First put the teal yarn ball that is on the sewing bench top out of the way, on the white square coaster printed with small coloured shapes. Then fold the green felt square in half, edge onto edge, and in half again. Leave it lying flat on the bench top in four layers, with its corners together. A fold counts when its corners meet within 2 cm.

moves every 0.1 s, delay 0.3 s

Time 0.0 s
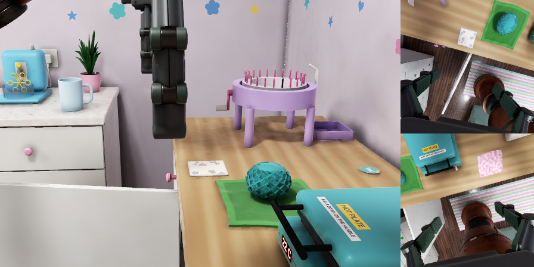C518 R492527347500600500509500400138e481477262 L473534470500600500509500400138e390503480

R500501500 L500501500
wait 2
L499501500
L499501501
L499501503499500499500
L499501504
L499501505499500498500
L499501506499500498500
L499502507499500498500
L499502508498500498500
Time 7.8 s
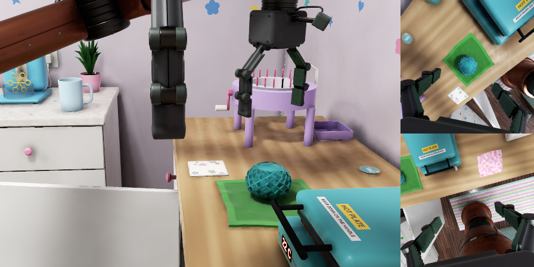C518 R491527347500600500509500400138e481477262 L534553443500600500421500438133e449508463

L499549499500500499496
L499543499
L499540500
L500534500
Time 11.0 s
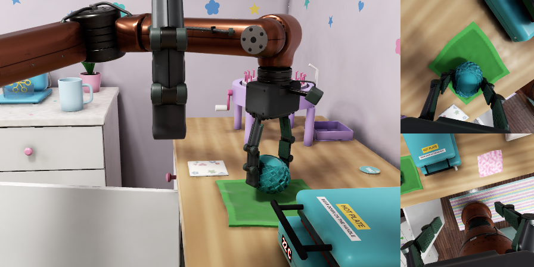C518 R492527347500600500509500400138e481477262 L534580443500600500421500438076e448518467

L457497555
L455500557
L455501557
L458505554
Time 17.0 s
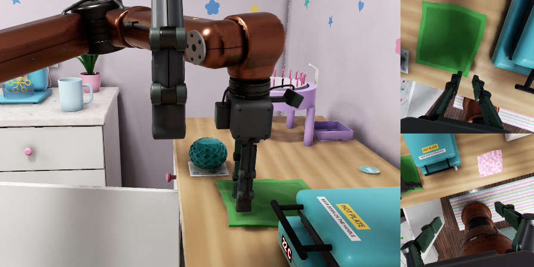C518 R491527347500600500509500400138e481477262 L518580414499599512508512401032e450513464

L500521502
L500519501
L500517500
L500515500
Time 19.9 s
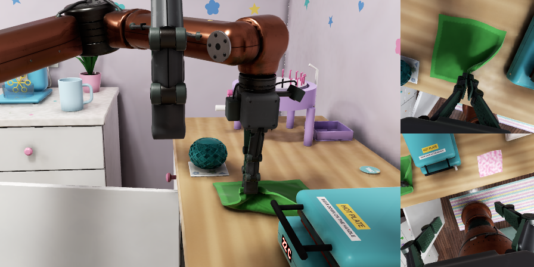C518 R491527347500600500509500400138e481477262 L525581433499600505511505401004e444514468

L506502544490500498500
L497504543490500498500
L488506539490500498500
L479508531493500499500
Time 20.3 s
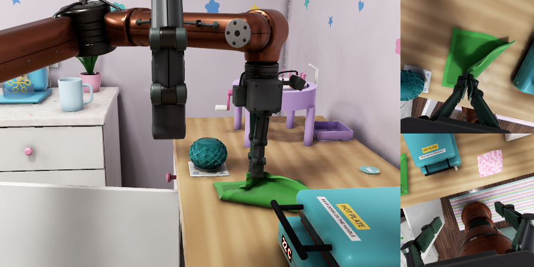C518 R491527347500600500509500400138e481477262 L529580446500600496511496401004e441516471

L475509520495500499500
L473511510497500500500
L473512503e475494510
L475512500
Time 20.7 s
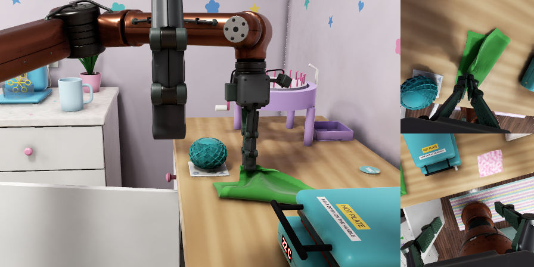C518 R491527347500600500509500400138e481477262 L524582457502599487511487402004e433517475

L478510498
L485507498
L492504499499500500524
L497502499
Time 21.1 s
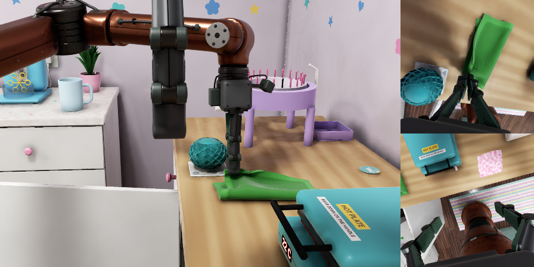C518 R491527347500600500509500400138e481477262 L516585458502599486511485402004e426515478

hold
hold
hold
hold
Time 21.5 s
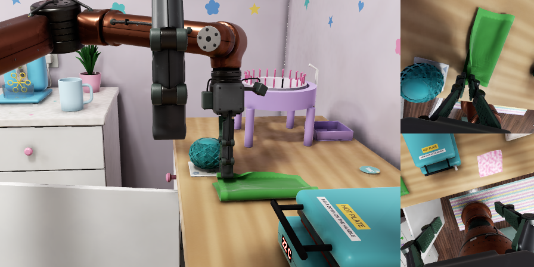C518 R491527347500600500509500400138e481477262 L514586458502599485511485402018e424515479

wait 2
L499491503
L499482505501501500500
L498477505502507499500
L498480502503513498500
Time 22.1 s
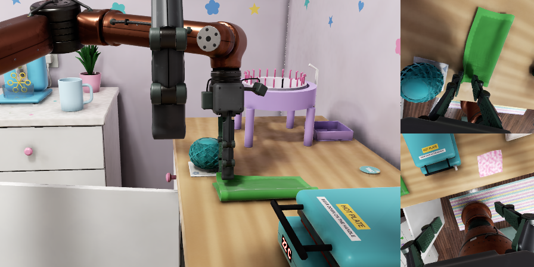C518 R491527347500600500509500400138e481477262 L514586458502599485511485402028e424515479

L497488499504519497500
L497494497504522497500
L497498496505524497500
L497499495505524496503
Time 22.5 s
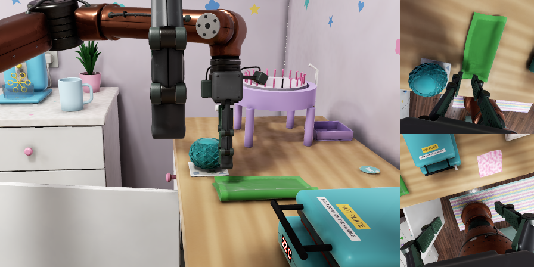C518 R491527347500600500509500400138e481477262 L514579459502599487500487401028e423513479

L497500495505524496500
L497500495505524496500
L497500495505524497500
L497499495505524497500
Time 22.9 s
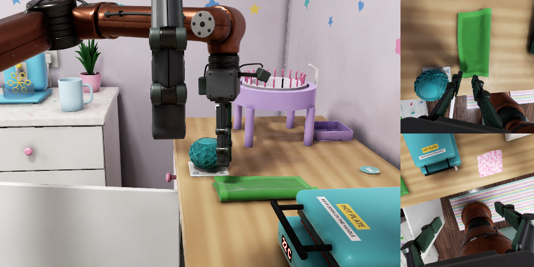C518 R492527347500600500509500400138e481477262 L513578458504600491474493404031e422513479

L497499495505524496500
L497499495505524496500
L497500495504524496500
L497500495504524496500
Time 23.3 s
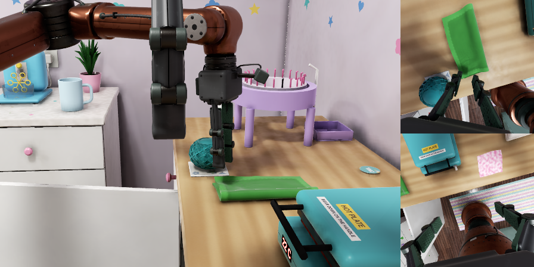C518 R492527347500600500509500400138e481477262 L512578456505600496450499413031e421513479

L497500495504524496500e492495501
L497500495505524496500
L497499495505524497500
L498499495505524496503
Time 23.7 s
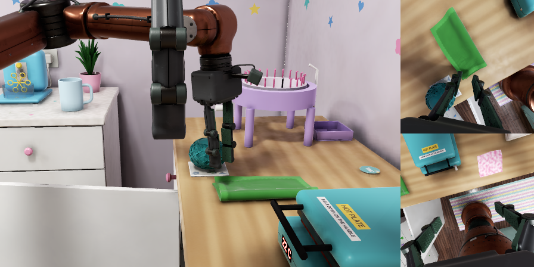C518 R491527347500600500509500400138e481477262 L511578455509600499429506430031e418512480

L497499495505524497500
L497500495505524496500
L497499495505524496500
L497499495505524496500
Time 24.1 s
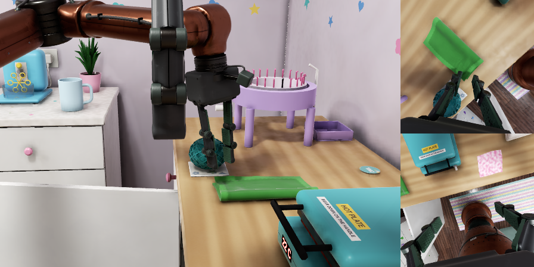C518 R491527347500600500509500400138e481477262 L510577454513599501415511448032e417511480

L497499495504523497500
L498499495504521497500
L498500496503515498500
hold
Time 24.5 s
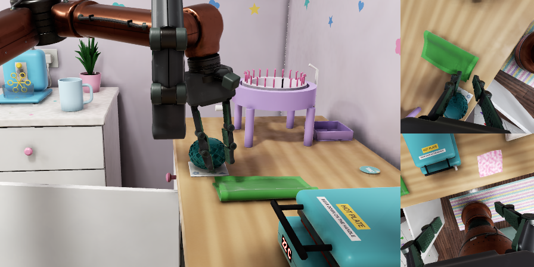C518 R491527347500600500509500400138e481477262 L509577452517598502405517473034e414511481

hold
hold
hold
hold
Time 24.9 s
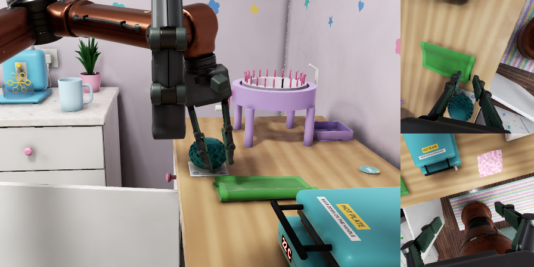C518 R491527347500600500509500400138e481477262 L509577451520598503403520489034e412510481

hold
hold
L499502500
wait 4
L501509500
L501517501
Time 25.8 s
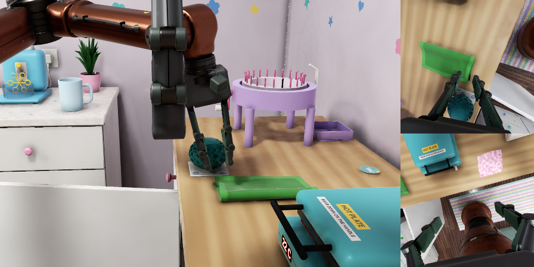C518 R491527347500600500509500400138e481477262 L509577451520598502403520489034e412510481

L502525502
L501527502
L501525501
L500522500
L500520500
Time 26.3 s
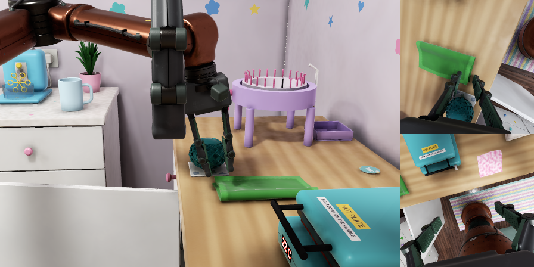C518 R491527347500600500509500400138e481477262 L509583452520598502403520489034e412512481

L499518500
L500512500
L500507500
hold
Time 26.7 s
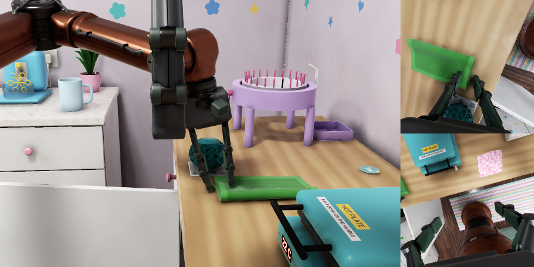C518 R491527347500600500509500400138e481477262 L509590452520598502403520489034e413514482

L500504500500500500466
hold
hold
L500503500
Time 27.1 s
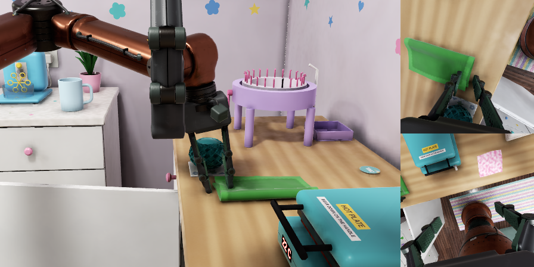C518 R491527347500600500509500400138e481477262 L509591452520598502403520489034e413514482

hold
hold
hold
hold
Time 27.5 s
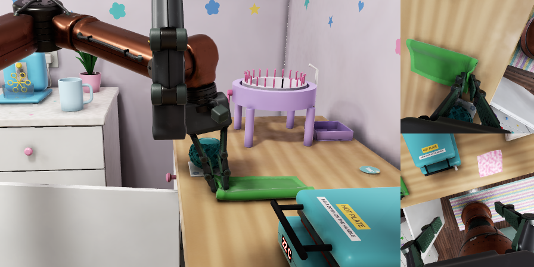C518 R491527347500600500509500400138e481477262 L510591452520598502403520489007e413514482

hold
hold
L504494500499500503500
L510485501499500506500e518498495
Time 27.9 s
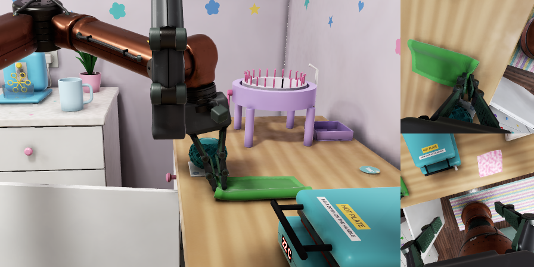C518 R491527347500600500509500400138e481477262 L510591452520598502403520489006e413514482

L519475502499499509500
L526470503499499510500
L533471502499500511500
L538475503499500511500
L542482503499500511500
